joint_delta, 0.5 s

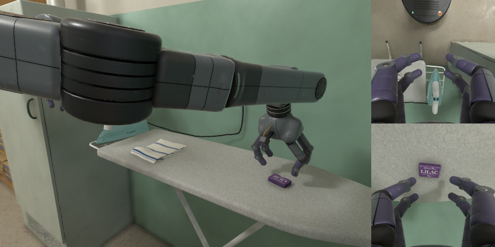R joints 64 64 -63 50 -97 63 83, 748 -640 943, 37 -6 -93, 17 98 0, 75, tips 22 -47 176, 22 47 176, -22 47 176, -22 -47 176. L joints 92 50 -86 113 -87 95 154, 477 89 1076, 0 0 -100, 0 100 0, 55, tips 22 37 176, 22 -37 176, -22 -37 176, -22 37 176. Torso joints 683. Camera 67 -763 1240, 79 55 -27, 58 -82 1

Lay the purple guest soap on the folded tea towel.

R504493494491478495559501t500500500i500500500m500500500r500500500 L500500500500500500500501t500499500i500500500m500500500r500499500
